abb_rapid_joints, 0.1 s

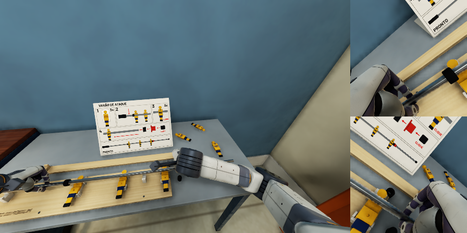R joints 44 27 -60 132 21 -110 69, 436 -64 77, 0 0 -100, 100 1 0, 1, tips 16 35 124, 17 58 125, 6 45 63, -10 43 56, -22 42 51. L joints -22 58 32 116 60 -71 8, 433 483 74, 0 0 -100, -100 0 0, 0, tips 17 -35 124, 16 -56 125, 7 -45 63, -10 -43 56, -22 -42 51. Torso joints 705. Base. Camera 138 -11 574, 81 -11 -57, -13 -99 0
T_ROB_R: MoveAbsJ [44.4,27.2,-60.2,131.5,21.1,-109.6,69.1], vmax, fine, tool0;
T_ROB_R: g_MoveTo 1.5;
T_ROB_R: Set_thumb [15.7,35.0,124.0];
T_ROB_R: Set_index [16.7,57.8,125.0];
T_ROB_R: Set_middle [6.4,45.1,62.7];
T_ROB_R: Set_ring [-10.4,43.2,55.8];
T_ROB_R: Set_little [-21.7,41.9,50.7];
T_ROB_L: MoveAbsJ [-21.9,58.0,31.7,116.1,60.4,-71.1,7.5], vmax, fine, tool0;
T_ROB_L: g_MoveTo 0.4;
T_ROB_L: Set_thumb [16.7,-35.0,124.1];
T_ROB_L: Set_index [16.3,-56.1,125.2];
T_ROB_L: Set_middle [6.6,-44.8,62.5];
T_ROB_L: Set_ring [-10.1,-43.3,55.7];
T_ROB_L: Set_little [-21.7,-42.1,50.7];
Set_torso [705.2];
Set_base [0.0,0.0,0.0];

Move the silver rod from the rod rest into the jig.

T_ROB_R: MoveAbsJ [43.3,27.0,-61.6,131.0,19.3,-108.4,69.5], vmax, fine, tool0;
T_ROB_R: g_MoveTo 0.0;
T_ROB_R: Set_thumb [16.2,50.6,118.5];
T_ROB_R: Set_index [18.6,42.3,118.5];
T_ROB_R: Set_middle [6.4,45.2,62.6];
T_ROB_R: Set_ring [-10.7,43.0,56.1];
T_ROB_R: Set_little [-21.2,41.9,50.6];
T_ROB_L: MoveAbsJ [-22.6,57.1,31.9,115.6,60.0,-70.4,6.4], vmax, fine, tool0;
T_ROB_L: g_MoveTo 0.0;
T_ROB_L: Set_thumb [16.3,-39.1,122.6];
T_ROB_L: Set_index [16.7,-51.0,123.7];
T_ROB_L: Set_middle [6.6,-44.8,64.0];
T_ROB_L: Set_ring [-10.1,-42.8,56.7];
T_ROB_L: Set_little [-21.7,-41.6,51.7];
Set_base [0.0,0.1,0.0];
